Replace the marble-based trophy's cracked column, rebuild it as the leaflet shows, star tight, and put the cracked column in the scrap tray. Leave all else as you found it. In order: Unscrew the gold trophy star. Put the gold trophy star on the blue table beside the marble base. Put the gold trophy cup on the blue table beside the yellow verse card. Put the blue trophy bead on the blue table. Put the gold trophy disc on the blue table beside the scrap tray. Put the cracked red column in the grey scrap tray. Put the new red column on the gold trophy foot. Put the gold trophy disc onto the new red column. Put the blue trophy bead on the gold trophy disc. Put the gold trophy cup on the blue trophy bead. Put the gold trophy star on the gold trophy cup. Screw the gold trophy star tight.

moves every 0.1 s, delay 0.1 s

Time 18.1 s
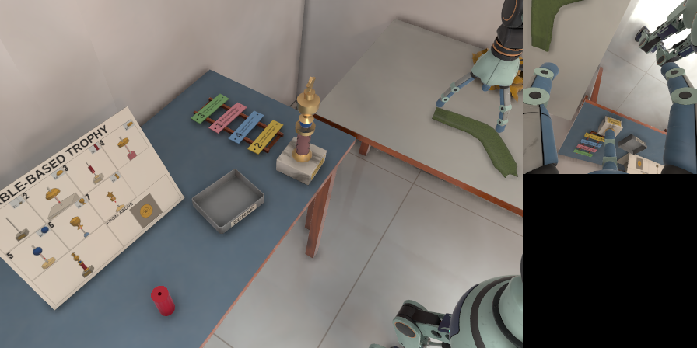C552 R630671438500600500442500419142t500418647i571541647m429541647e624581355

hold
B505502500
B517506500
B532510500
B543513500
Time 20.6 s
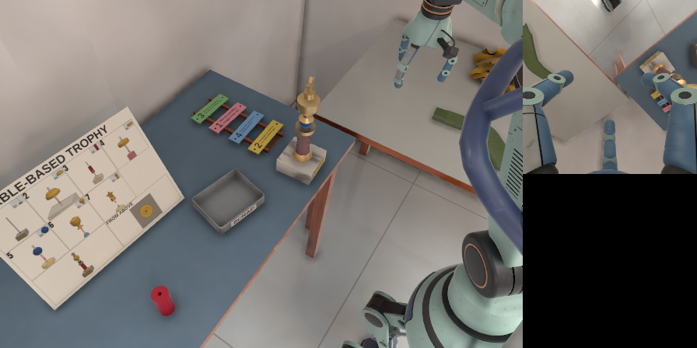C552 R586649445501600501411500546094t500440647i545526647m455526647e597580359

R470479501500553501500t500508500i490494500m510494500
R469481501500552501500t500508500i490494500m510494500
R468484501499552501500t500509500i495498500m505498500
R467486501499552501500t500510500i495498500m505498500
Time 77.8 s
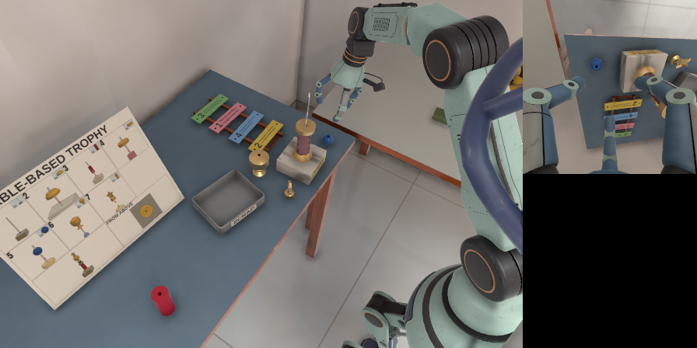C552 R551697465478597490413476456076t500454646i540523646m460523647e585602394

R473479468495507509500
R471494467495506509500
R477504475496504507500
R486507486498503505500
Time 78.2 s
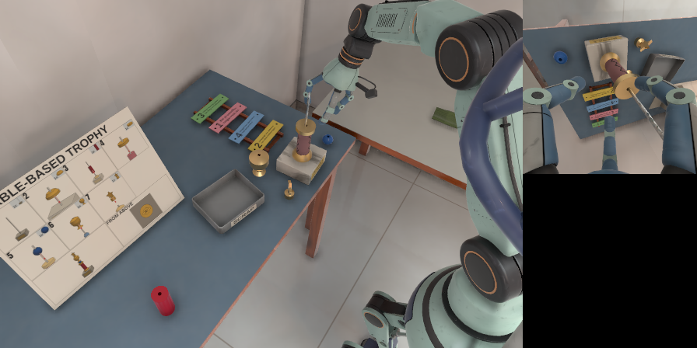C552 R540691453467593487413464466076t500454646i540523646m460523647e585596387

R494506494
R498502498
hold
hold
R499504499m501500500
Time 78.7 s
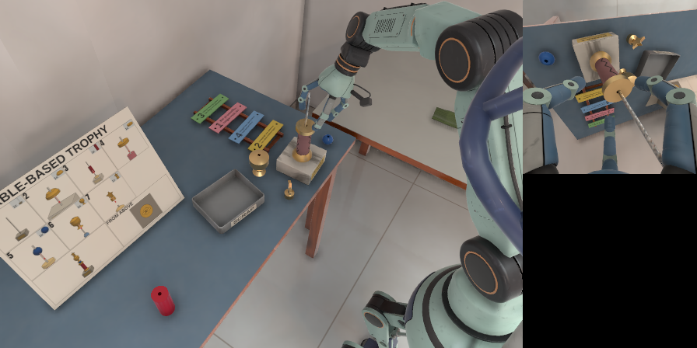C552 R537693450464592487414461468076t500454646i540523646m460523647e585595386

R498509499t500504500i495497500m505497500
R496514498t500503500i497498500m503498500
R495516498t500504500i495497500m504497500
R495514498t500504500m504498500
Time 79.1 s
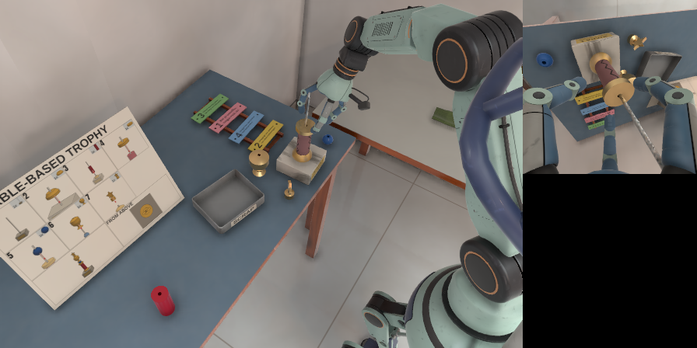C552 R536698450464592486414461468070t500457647i537521646m463521647e583597387

R496509499t500512500i490494500m511494500
R498504499t500509500i493496500m507496500
R499502499t500503499i495497499m505498499
Rt500499499i495498498m505498498
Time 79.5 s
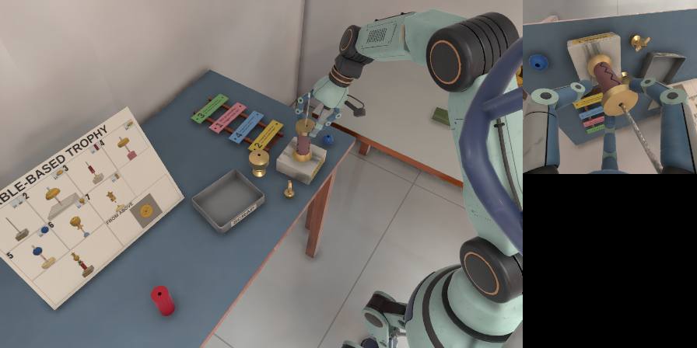C552 R535701449463592487414461467056t500467647i533518647m468518647e582598388

hold
Ri495498499
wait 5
R500495500
R500489500
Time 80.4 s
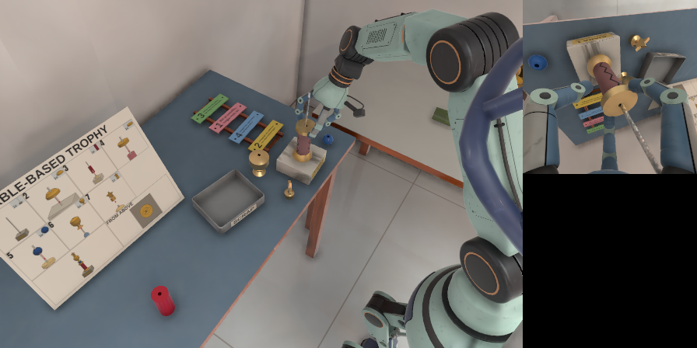C552 R535700449463592487414461468057t500465646i533518646m467517646e582597388

R500483500501500497500
R499480499502500494500
R499477499504499489500
R498474500505499485500
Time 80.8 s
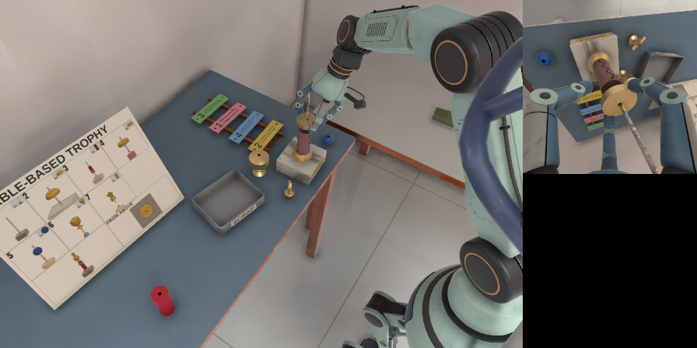C552 R535692449472596490411470466057t500465646i533517646m467517646e582594383

R498472500506500483500
R498473499506500483500
R498474499506500484500
R498476499506500486500
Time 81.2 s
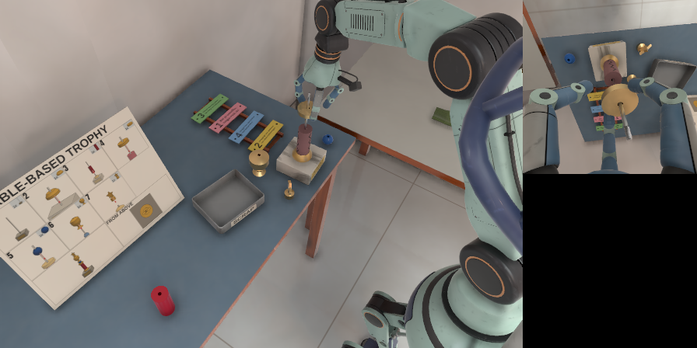C552 R535680449497600499407497465057t500465646i533517646m467517646e579593378

R499482499503500492500
R499486500500500498500
R500489501499500502500
R501489501499500503500
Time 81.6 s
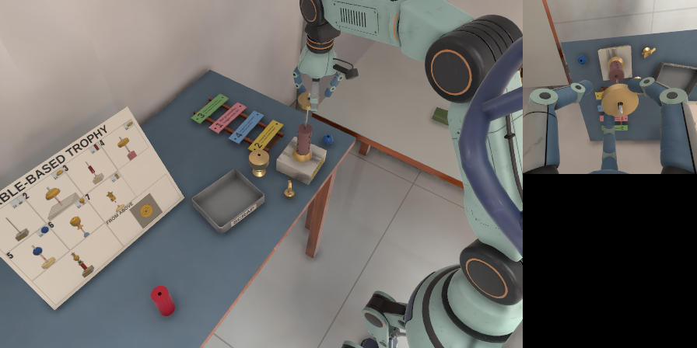C552 R534674449503600501407503465057t500465646i533517646m467517646e578592377

R501488500499500502500
R500486500
R500484500500500501500
R500484499
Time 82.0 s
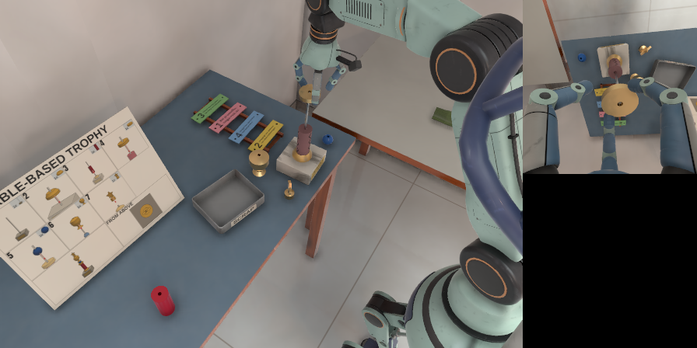C552 R534667449500600501406500465057t500465646i533517646m467517646e580591376

R500490499
hold
hold
hold
hold
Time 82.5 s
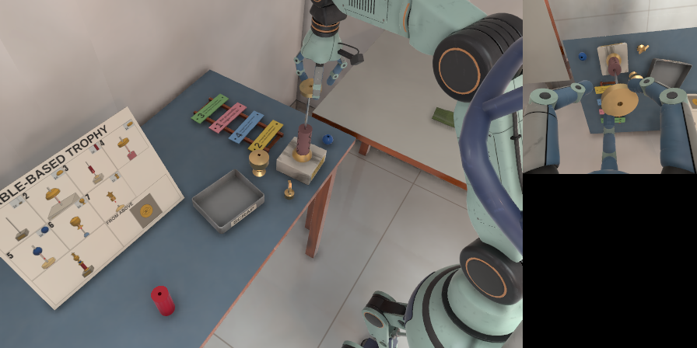C552 R534665449500600500406500465057t500465646i533517646m467517646e580591376

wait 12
R496500494500499500500
R491501486500498500500
R483502474500496500500
R476504464500495500500
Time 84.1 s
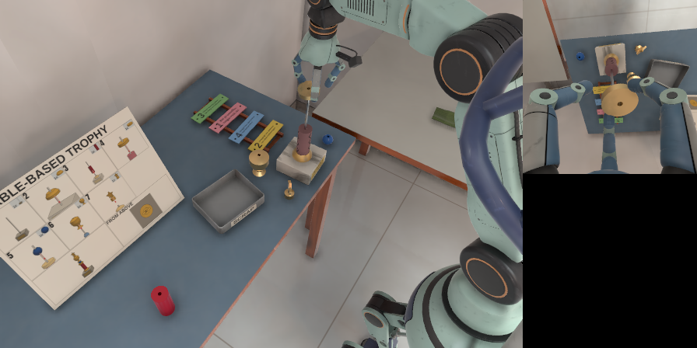C552 R532665445500600501407500463057t500465646i533517646m467517646e580589372

R472506458500494500500
R472507455499494500500
R473509456499494500500
R473512458499493500500
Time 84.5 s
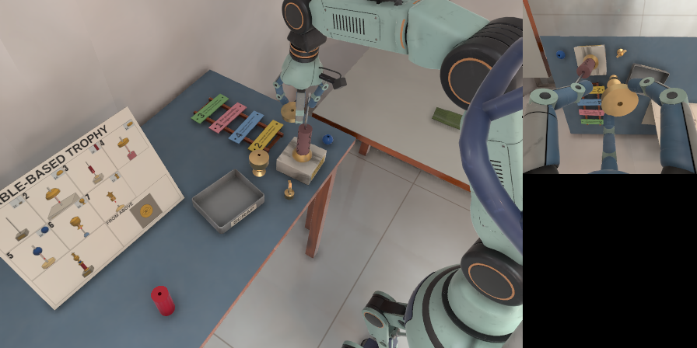C552 R520668426500600501411501454057t500465646i533517646m467517646e578586364

R473516459500493500500
R473518459500494501500
R474521461499494501500
R476525463499494500500
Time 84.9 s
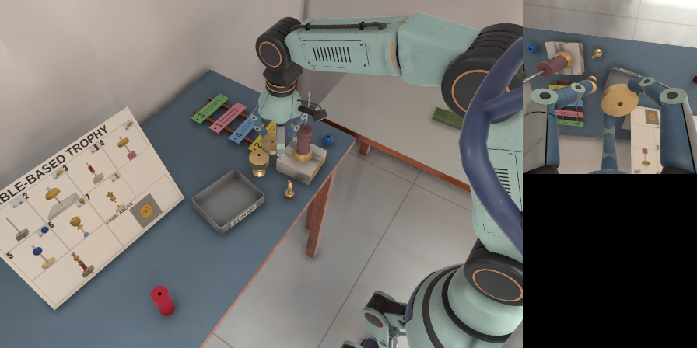C552 R508675407500600501416501446057t500465646i533517646m467517646e575586360

R477530465499494500500
R478532468499493501500
R480536470500493501500
R481539473500494501500
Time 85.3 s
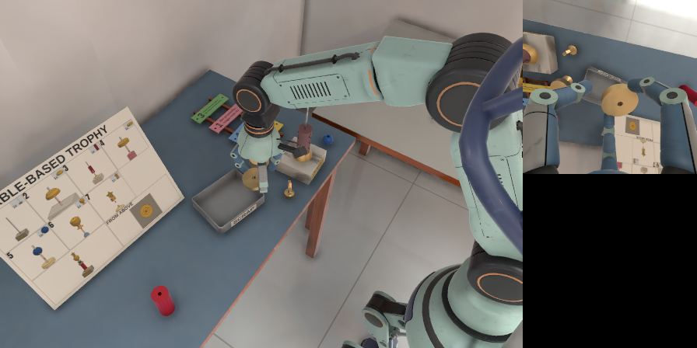C552 R498689392500600500422501437057t500465646i533517646m467517646e567590358

R483542476499494501500
R484544478499494500500
R486545480500494500500
R488547482500493501500
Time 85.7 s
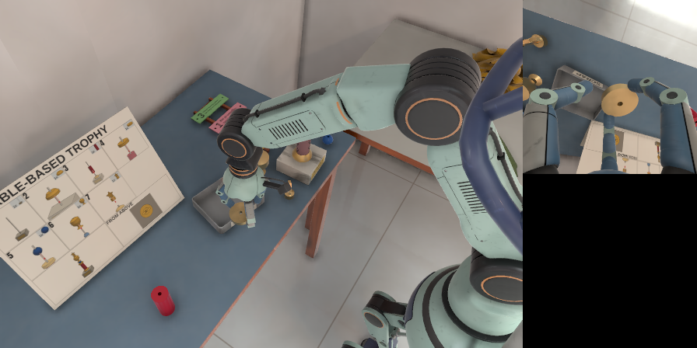C552 R490708382501600500428501431057t500465646i533517646m467517646e556597359

R490548486500494501500
R492548489500494501500
R495543493500495501500
R498535498500497501500
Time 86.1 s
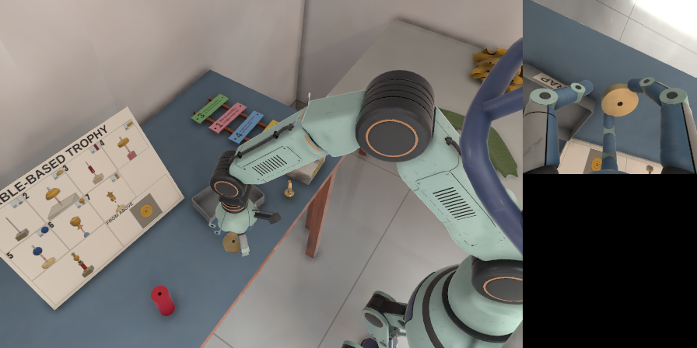C552 R486729376500600500435500424057t500465646i533517646m467517646e546607360

R500525500
R500514500500499500500m505499499
R500506500t500497501i498501500m502501500
R500503500t500493501i503504500m497504500
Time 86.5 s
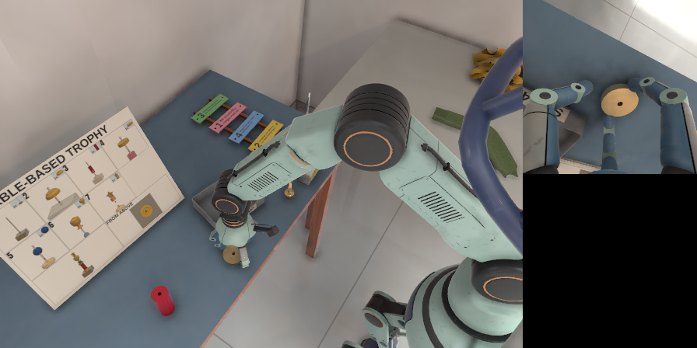C552 R486739375500600500437500422057t500465646i533517646m467517646e542612361

Rt500490500i506506500m493506500
Rt500492500i507506500m493506500
Rt500495500i507505500m493505500
Ri505503500m495503500
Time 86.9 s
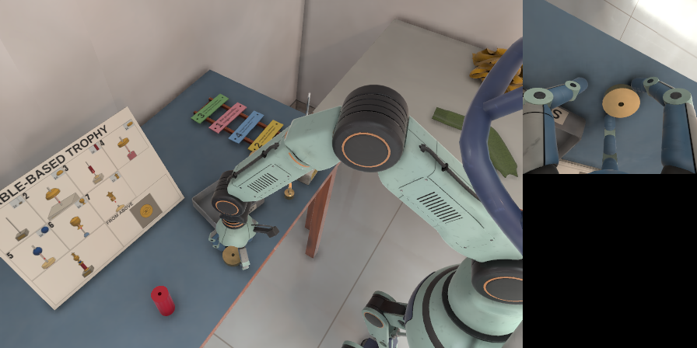C552 R486739376500600500437500422070t500456646i537521646m463522646e542612361

R500499500i504502500m496502500
R501492500
R504484501500501500500t500505500i497498500m503498500
R515474505498503502500i491495500m509495500
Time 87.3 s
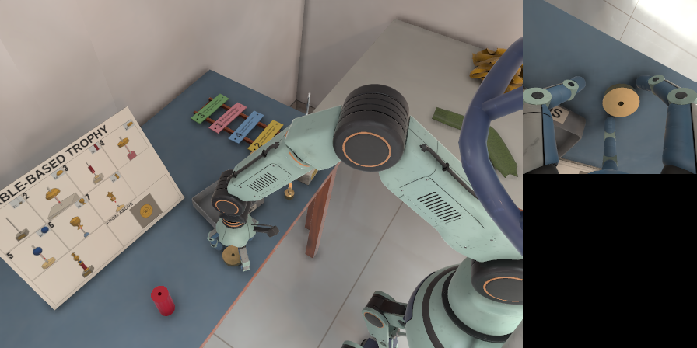C552 R486737376500600500437500423079t500454646i542524646m458525646e544609360

R527466510496505503500t500505500
R535463515496507504500t500504500i496498500m504497500
R538465517496507504500t500501500
R539466519496507503500t500505499i495497499m504497499
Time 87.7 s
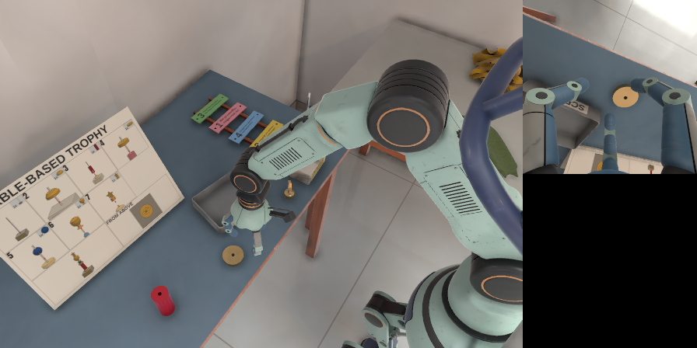C552 R498722380494600496431493428064t500460647i535520646m465520646e560595361

R538467521496507503500t500501500i500499500m500500501
R538468524496506504500t500504500i496497500m504498500
R537470526496506504500t500499501i500500501m500500501
R537471527496507503500
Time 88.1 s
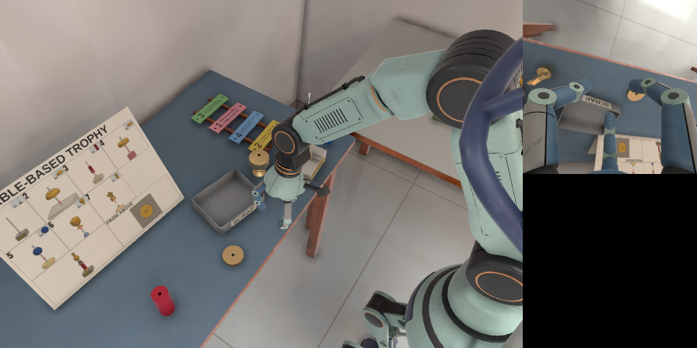C552 R515707390487599490425484436059t500463646i532518646m467519647e577585360

R537471529496507503500
R537472531496507504500
R535474533497507504500
R534476536497507504500
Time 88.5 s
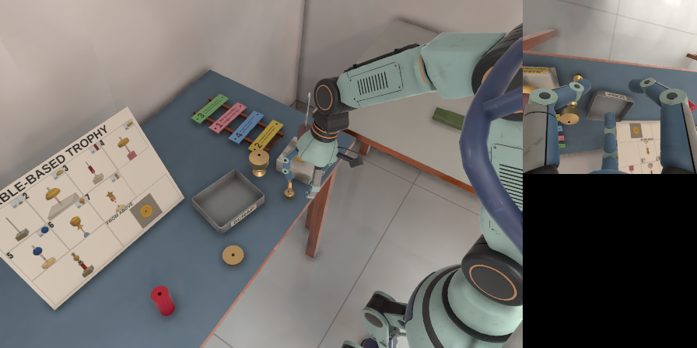C552 R529696401480597487420476445060t500462647i533519647m467519647e586582358

R533478538497506504500
R531480540497507504500
R527483543497507504500
R522488547498507505500
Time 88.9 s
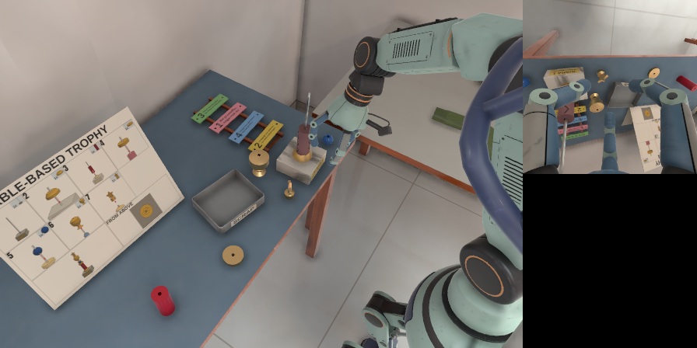C552 R545685420470594484417466456060t500462647i533519647m467519647e591582362

R517494550498507505500
R505503549498506505500
R492512547498506504500
R479522536499504502500
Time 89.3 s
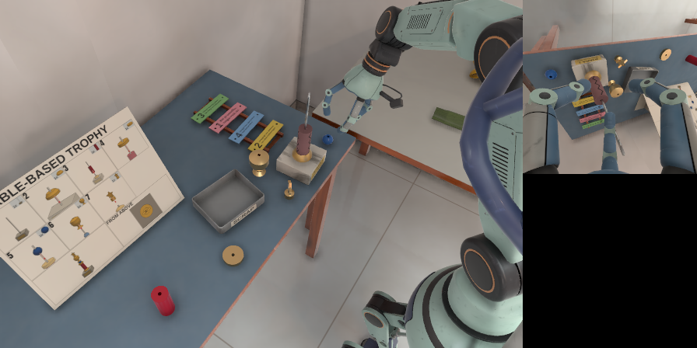C552 R549684442462591484416458466060t500462647i533519647m467519647e590589379

R471527523
R473524510
R482517502
R491508499
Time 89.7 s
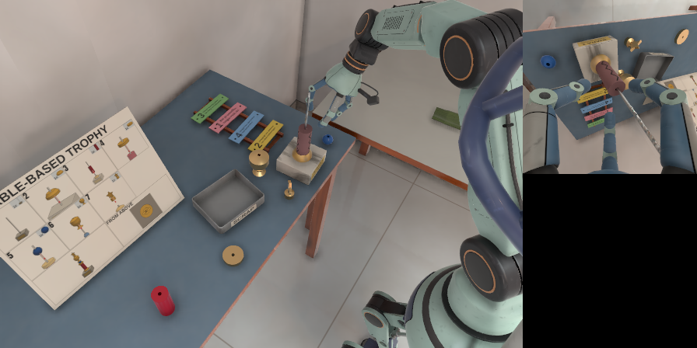C552 R539694450461590484415457468060t500462647i533519647m467519647e585596387

hold
hold
hold
R497506499t500503499i497498499m503499499
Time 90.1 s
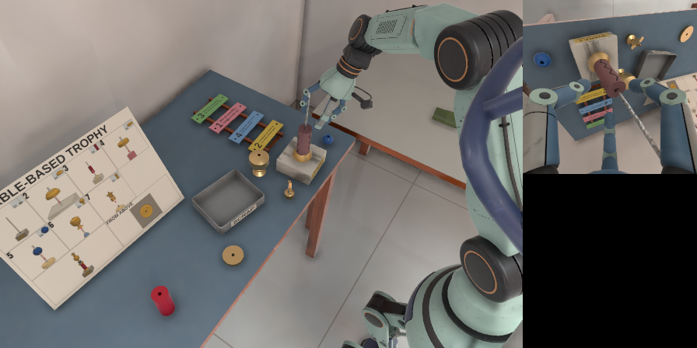C552 R538695450460590484415457468060t500462647i533519647m467519647e585596387

R494513498t500506498i493496498m507496498
R490519497t500502499i498499499m502499499
R489522496t500504499i495497499m505497499
R491518497t500508501i493496501m507496501
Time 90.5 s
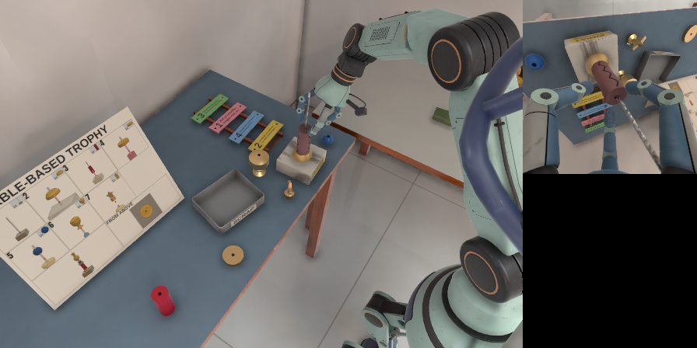C552 R534703449460590484415457468051t500466646i528516646m471517646e582599390

R494512497t500510501i492495501m508495501
R497507499t500510501i492495501m508495501
Rt500498500i499500499m501500499
R500501500t500499498i496498497m505498497
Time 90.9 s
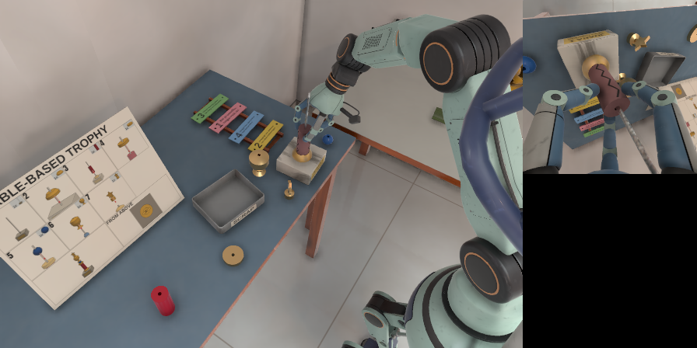C552 R532706448460590484415457468037t500475647i524513647m476513647e581600391

Rt500501498i492496496m507496496
Rt500504498
Rt500505499i490495497m509495497
R501498500
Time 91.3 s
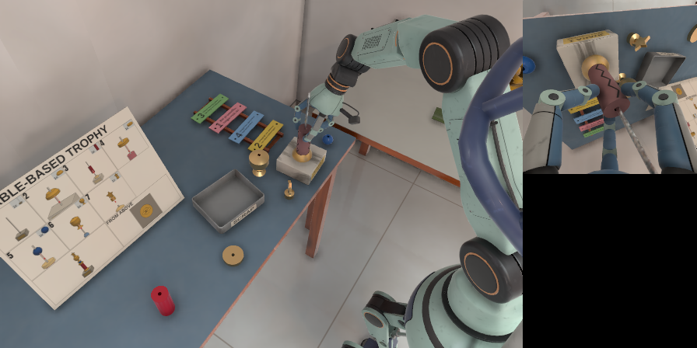C552 R532706448460590484415457468035t500476645i523512646m477513646e581600391

R500494500
R500487500
R500476500m509496497
R500465500
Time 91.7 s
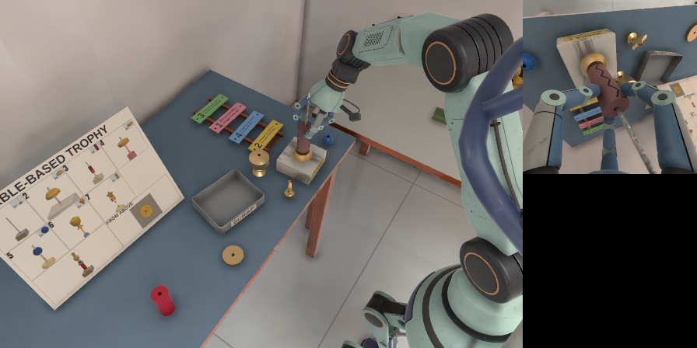C552 R532700448460590485415457468035t500476645i523512646m477512646e582598388

R500458500
R500456500500500501500
R500465500
R500477500500500500500m510497497
